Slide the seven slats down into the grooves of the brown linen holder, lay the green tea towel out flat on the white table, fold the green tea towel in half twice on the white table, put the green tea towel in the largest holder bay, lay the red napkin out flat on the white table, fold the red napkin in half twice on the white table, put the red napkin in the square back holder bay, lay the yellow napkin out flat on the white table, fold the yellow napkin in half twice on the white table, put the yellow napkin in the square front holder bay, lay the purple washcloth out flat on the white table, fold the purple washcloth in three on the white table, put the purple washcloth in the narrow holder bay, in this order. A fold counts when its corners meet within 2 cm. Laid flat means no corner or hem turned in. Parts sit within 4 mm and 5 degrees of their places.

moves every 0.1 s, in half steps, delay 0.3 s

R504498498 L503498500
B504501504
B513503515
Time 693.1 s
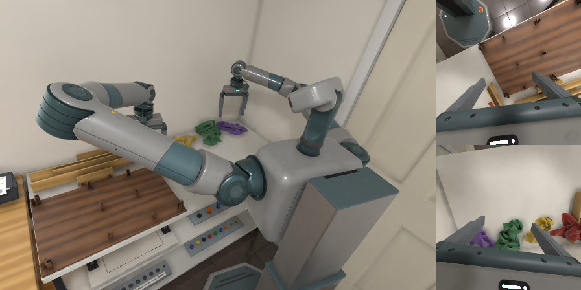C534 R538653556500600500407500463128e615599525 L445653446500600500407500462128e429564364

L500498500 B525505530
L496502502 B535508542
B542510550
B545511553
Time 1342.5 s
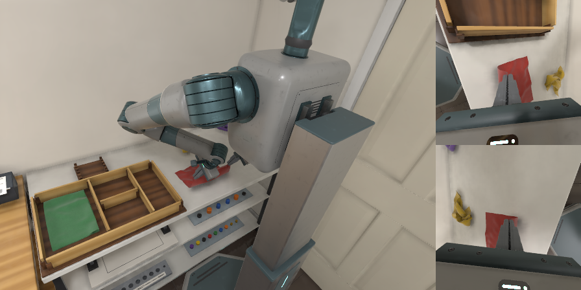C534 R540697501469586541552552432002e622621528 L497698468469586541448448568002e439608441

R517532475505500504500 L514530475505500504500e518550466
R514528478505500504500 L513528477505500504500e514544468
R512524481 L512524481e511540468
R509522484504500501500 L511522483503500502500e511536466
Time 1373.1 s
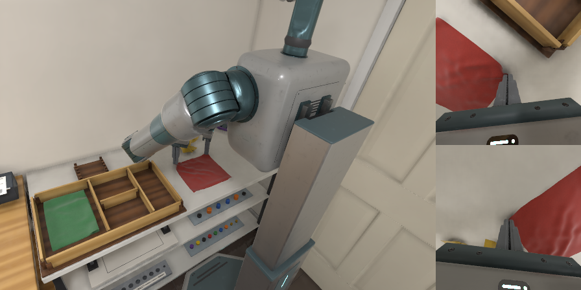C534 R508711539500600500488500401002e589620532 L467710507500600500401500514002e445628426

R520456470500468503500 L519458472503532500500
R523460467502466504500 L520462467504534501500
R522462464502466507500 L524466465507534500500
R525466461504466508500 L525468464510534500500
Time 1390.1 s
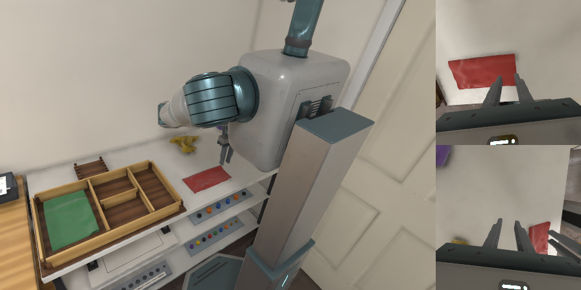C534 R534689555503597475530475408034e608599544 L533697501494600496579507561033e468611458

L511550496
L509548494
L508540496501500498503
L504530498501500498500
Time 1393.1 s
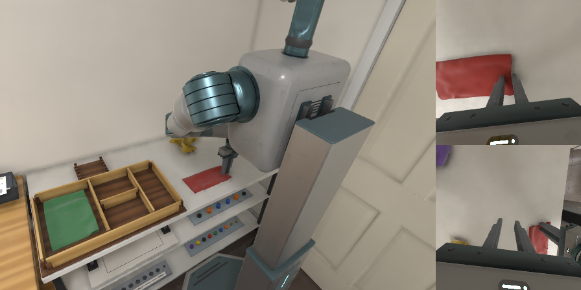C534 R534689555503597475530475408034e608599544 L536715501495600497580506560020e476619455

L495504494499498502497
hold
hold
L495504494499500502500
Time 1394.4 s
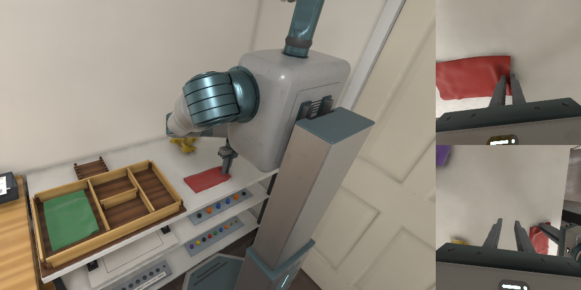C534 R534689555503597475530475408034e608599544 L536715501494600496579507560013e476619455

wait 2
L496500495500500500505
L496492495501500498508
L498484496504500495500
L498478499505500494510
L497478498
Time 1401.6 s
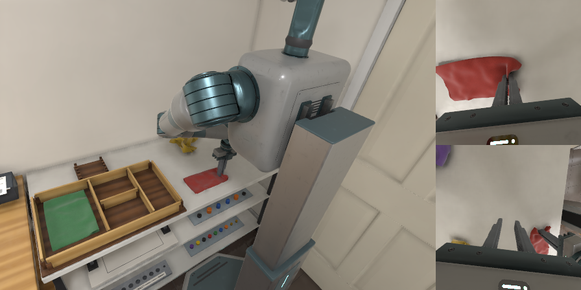C534 R534689555503597475530475408034e608599544 L529715497494600496580507560005e468618452

L496506495499498502490
hold
hold
hold
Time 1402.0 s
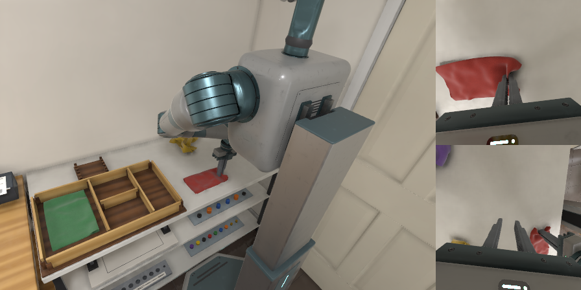C534 R534689555503597475530475408034e608599544 L528715496493600495580508560003e468618453

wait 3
L496498495500500500500
L498492496502500497500
L500482497504500495500
L503474500505500494500
L503468500505500494500
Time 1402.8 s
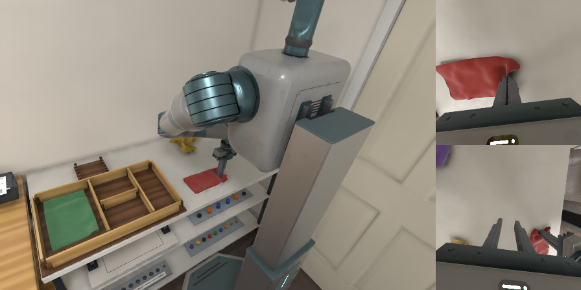C534 R534689555503597475530475408034e608599544 L528715496493600495579509561003e469618453

L504468498505500494500
L504470498505500494500
L503474500504500495500
L501484498502500497500
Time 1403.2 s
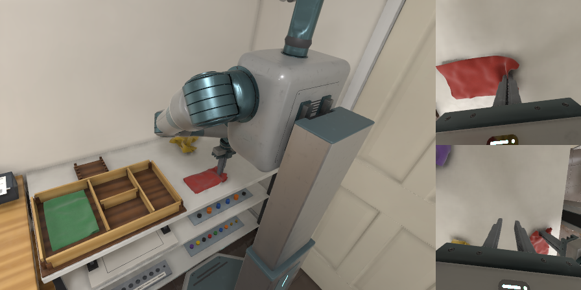C534 R534689555503597475530475408034e608599544 L528712496496600497579505561003e465617452

hold
L501496498
hold
hold
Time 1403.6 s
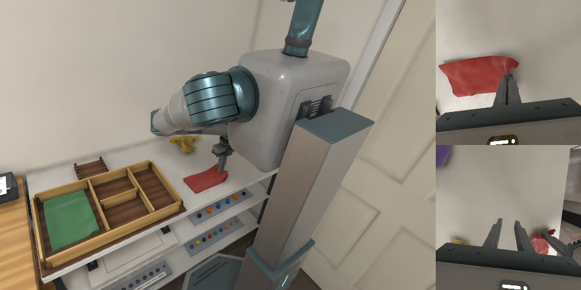C534 R534689555503597475530475408034e608599544 L529707497499600500579501561003e462616452

L498494496501500498500
L495490494502500497500
L488482489504500495500
L484476485505500494500
L479474481506500492500
L476474479507500490500
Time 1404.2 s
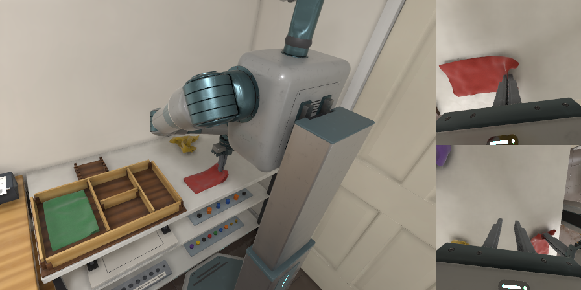C534 R534689555503597475530475408034e608599544 L529707497499600500579500561003e461616451

L473476477508500489500
L473476477508500489500
L470478477508500489500
L470480477510500487500
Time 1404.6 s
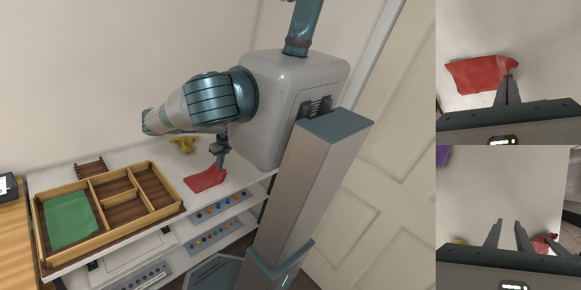C534 R534689555503597474530475408034e608599544 L526703494504600504579495561003e454614448

L468486476510500487500
L469490474509500484500
L468492476511500486500
L468494476511500486500
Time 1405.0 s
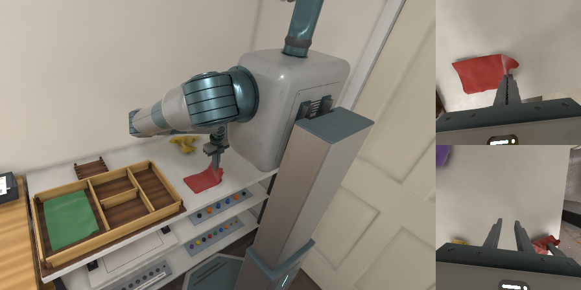C534 R534689555503597474530475408034e608599544 L522700491509599508579488560003e444614441

L469498474512500484500
L469502474512500484500
L469508474512500484500
L471510475512500484500
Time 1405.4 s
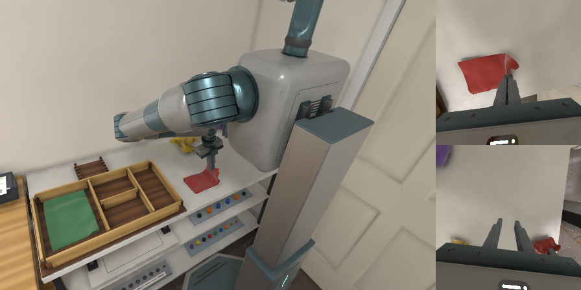C534 R534689555503597474530475408034e608599544 L516698487518597515577476559003e435614431

L473512477511500486500
L474514478511500486500
L477514480510500487500
L479514481510500487500
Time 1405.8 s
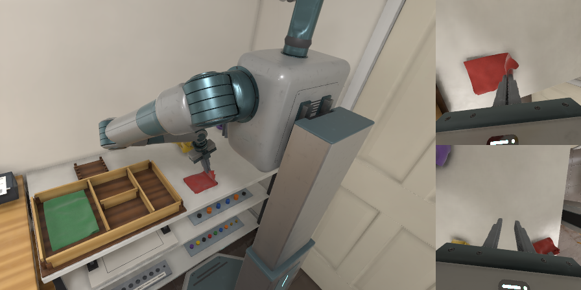C534 R534689555503597475530475408034e608599544 L511699483527594521575466557003e427614419

L482514484508500489500
L484514485508500489500
L485516486507500490500
L485514486507500490500
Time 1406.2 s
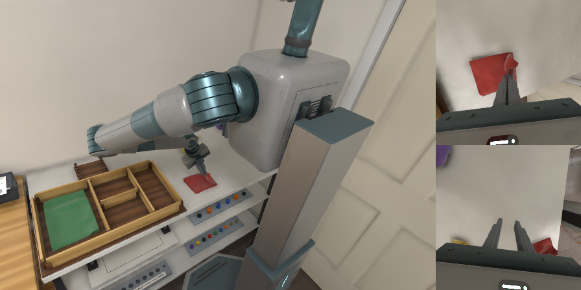C534 R534689555503597475530475408034e608599544 L507701480534590527572457555003e422615409

L487516487507500490500
L487516487507500490500
L487520487506500492500
L488520489506500492500
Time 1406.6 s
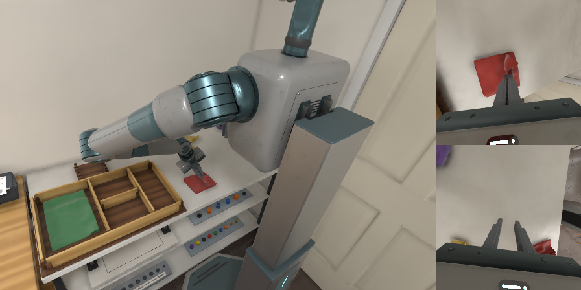C534 R534689555503597475530475408034e608599544 L504704478539587530569451553003e420616403

L489520492505500494500
L490518493505500494500
L493512492504500495500
L495510494
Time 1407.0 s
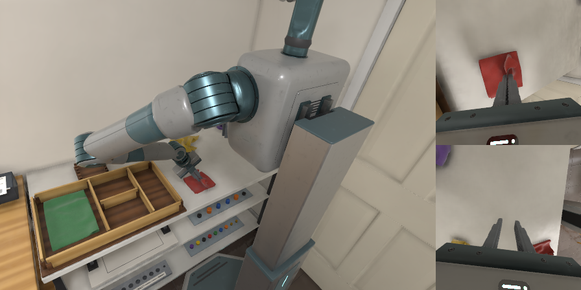C534 R534689555503597475530475408034e608599544 L502708476543584534566445551003e419616398

hold
L501502496501500498500
hold
hold
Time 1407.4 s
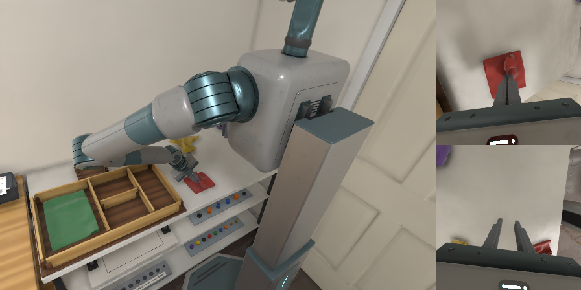C534 R534689555503597475530475408034e608599544 L500710475546582535565442550003e418616396

hold
L503496500500500500515
L504496501500500500511
L506494502
L508494503500500500519
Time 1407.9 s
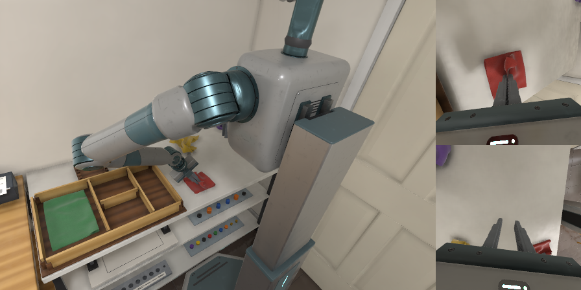C534 R534689555503597475530475408034e608599544 L500711475546581536564442549003e418616395

L508492503
L508492503500500500509
L508492503
L508494503502500501506
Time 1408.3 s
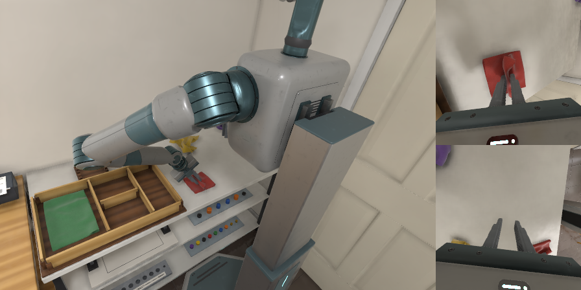C534 R534689555503597475530475408034e608599544 L501710476546581536564442550021e419616396

L508494503
L506494502
L504496501
hold
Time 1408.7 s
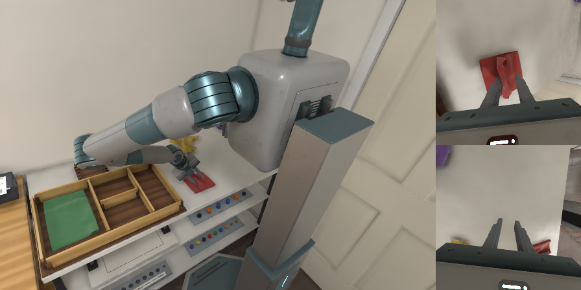C534 R534689555503597475530475408034e608599544 L502709477546581536564442549036e419617397

hold
hold
hold
L500498497498500503504
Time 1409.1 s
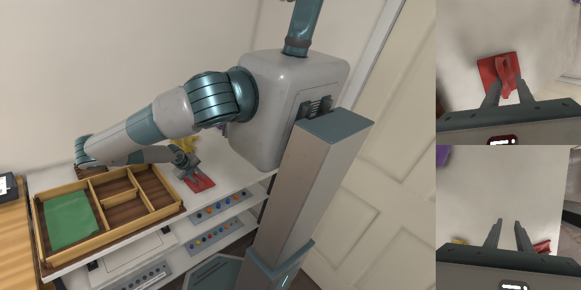C534 R534689555503597475530475408034e608599544 L503709477546581536565442549036e419617397

L498498496495500506510
L496498495492500511500
L495500494487500513507
L495500494486500515500
L495500494485500516507
L493500492487500517500
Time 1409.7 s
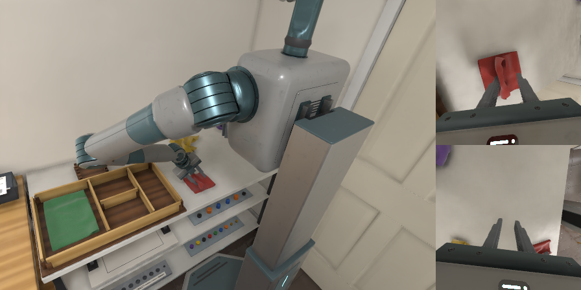C534 R534689555503597475530475408034e608599544 L503709477544583535566444550046e420617398

L495498494485500519507
L493498492485500519500
L492498494485500519507
L493498492485500519500
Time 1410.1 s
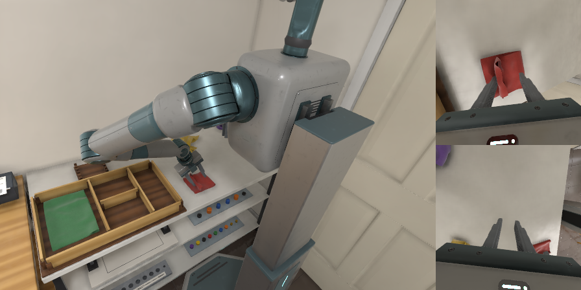C534 R534689555503597475530475408034e608599544 L502709476536589527571455555060e421616404

L493498492485500519507
L493498492488500519500
L492498494488502519504
L493498492488502516500
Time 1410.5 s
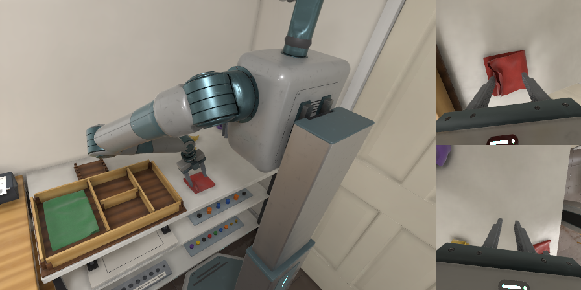C534 R534689555503597475530475408034e608599544 L500709475527594520574466558074e423615411

L495498494489500514500
L496498495
hold
hold
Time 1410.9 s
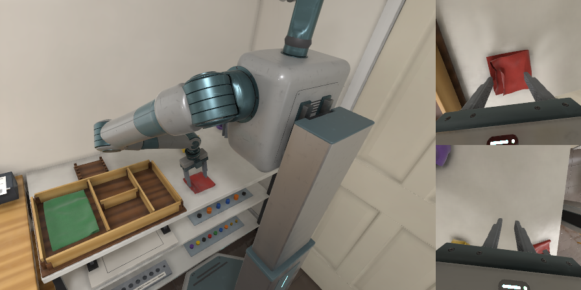C534 R534689555503597475530475408034e608599544 L499709474516598512578480560085e426614417

hold
hold
hold
hold
hold
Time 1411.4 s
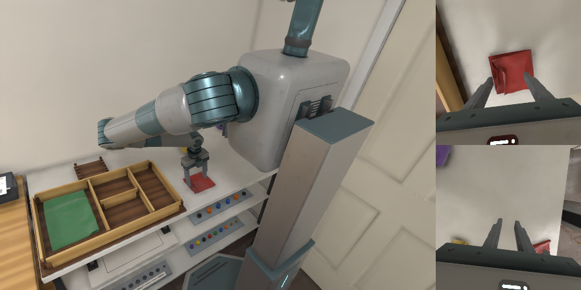C534 R534689555503597475530475408034e608599544 L499709474512599509578485561085e427614420

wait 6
L497500498499500502500
L494502495496500505503
L489502492495500506500
L487504490494500508496
L484504488494500511500
L483506489494500511500
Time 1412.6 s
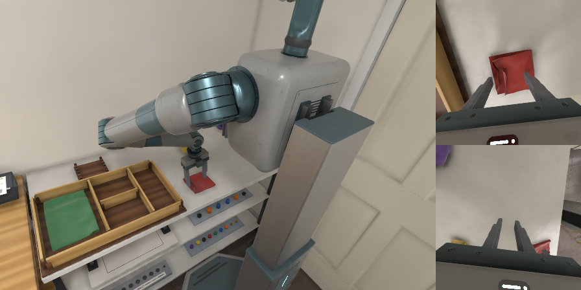C534 R534689555503597475530475408034e608599544 L498709474511599508578487561088e427614421

L481506488494500511500
L481506488493500510495
L486504489493500510500
L487504490494502508496
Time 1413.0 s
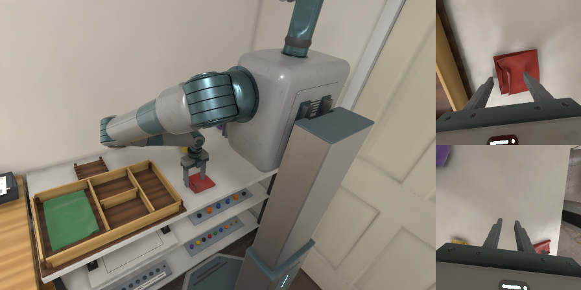C534 R534689555503597475530475408034e608599544 L496710472505600504579493561082e428613422

L490502490495500506500
L489502492495500506495
L489502492
L489502492496500505495
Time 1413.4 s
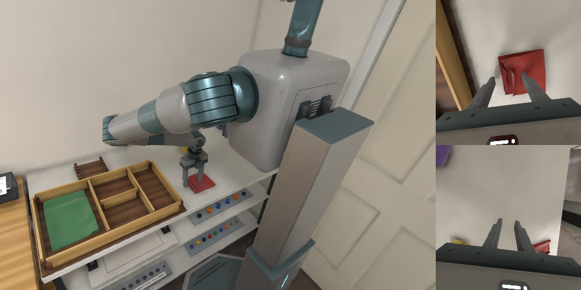C534 R534689555503597475530475408034e608599544 L493711471501600500579499561073e429613424

L492502491
L492502491498500503496
L492502491
L492500491499500504495
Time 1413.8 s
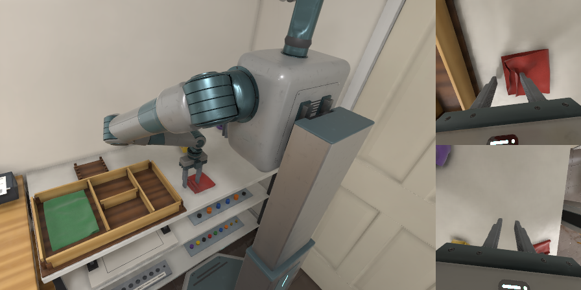C534 R534689555503597475530475408034e608599544 L491712470497600498579504561063e429613425

L490500490
L492500491499500502495
L492500491
L492500491500500500495
